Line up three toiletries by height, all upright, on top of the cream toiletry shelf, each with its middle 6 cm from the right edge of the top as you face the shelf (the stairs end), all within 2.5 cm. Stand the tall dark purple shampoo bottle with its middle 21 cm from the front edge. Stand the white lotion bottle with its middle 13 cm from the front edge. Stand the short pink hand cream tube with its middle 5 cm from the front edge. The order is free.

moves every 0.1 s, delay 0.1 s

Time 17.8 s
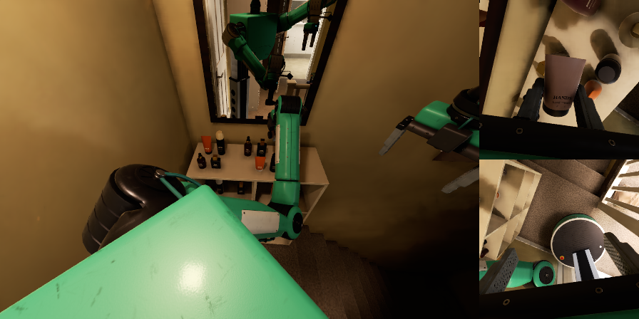C546 R597567309504600503554501416110e628507220 L547617405497589545527544414038e536621305

L546486497506487489500e501497503
L547490497505486489500e504494503
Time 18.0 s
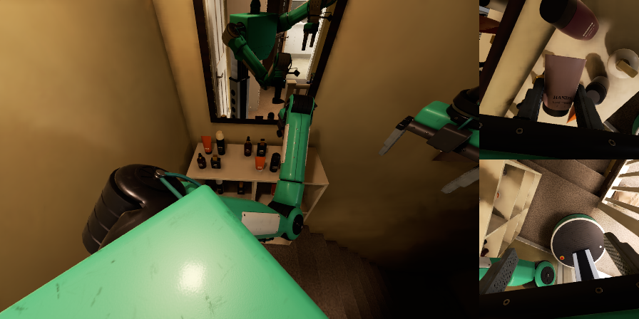C546 R597567309504600503554501416110e628507220 L558614404499587549539545420038e536621306

L550493496504485490500e507491502
L552497494503485491500e509489503
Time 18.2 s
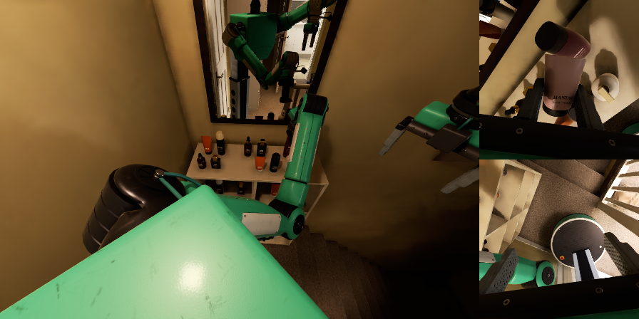C546 R597567309504600503554501416110e628507220 L569613404500586551552544427038e538619306

L552502493503486491500e508489503
L550508492503487490500e505492503
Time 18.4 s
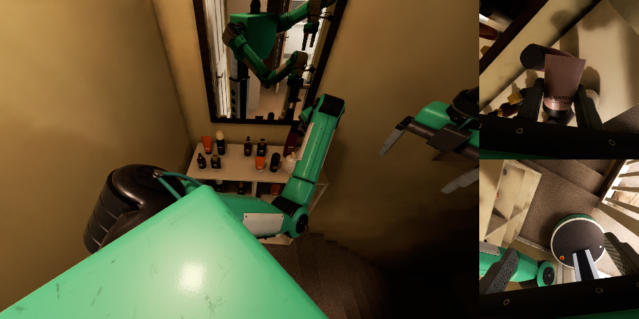C546 R597567309504600503554501416110e628507220 L581613402499585553562542434038e540616307

L543513491505488490500e498500504
L532517491508490489500e489512503
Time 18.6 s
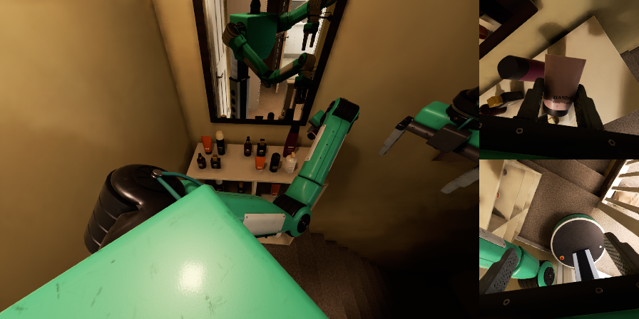C546 R596567309504600503554501416110e628507220 L591617401500583556571539442038e539616307

L521520492511493488500e483521498
L514520493513495489500e481524491
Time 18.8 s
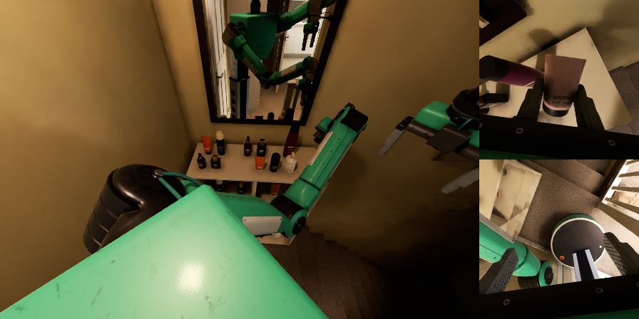C546 R596567309504600503554501416110e628507220 L596621399503578563578537450038e536621307

L508518493514496489500e478524492
L505517493514496490500e476524494
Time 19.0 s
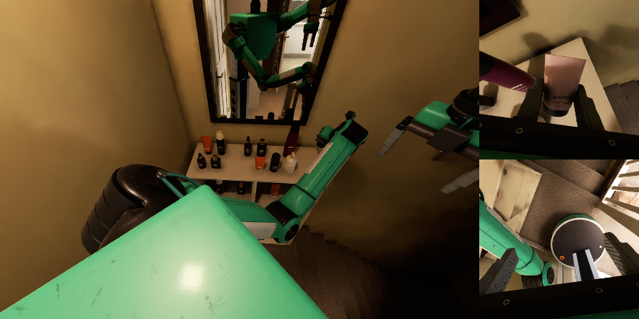C546 R596567309504600503554501416110e628507220 L599625397507570571583536457038e531627304

L503518494514497490500e478522491
L502518494514497490500e480520488
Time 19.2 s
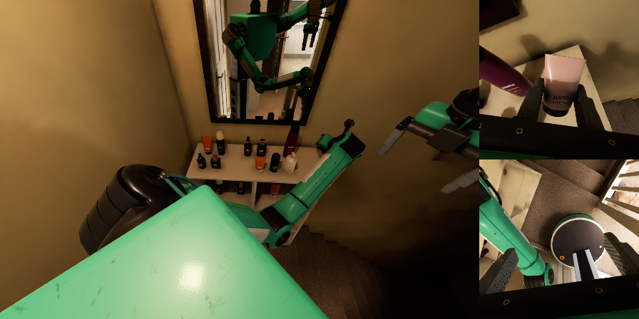C546 R597567309504600503554501416110e628507220 L600629396509562578586534463038e526632302

L501517493514496490500
L500516493514496491500
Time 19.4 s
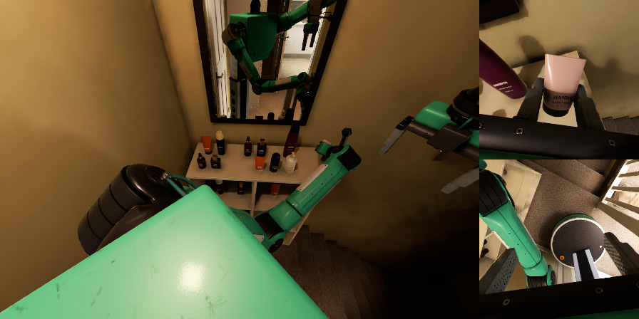C546 R597567309504600503554501416110e628507220 L600633395511552585590531469038e522636299

L500516493514496491500
L499517492514496490500
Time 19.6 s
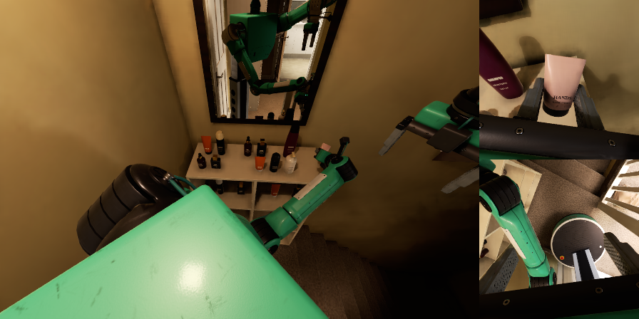C546 R597567309504600503554501416110e628507220 L600637394511542590593527475038e518639296

L499516492514496490500
L499516492514495490500
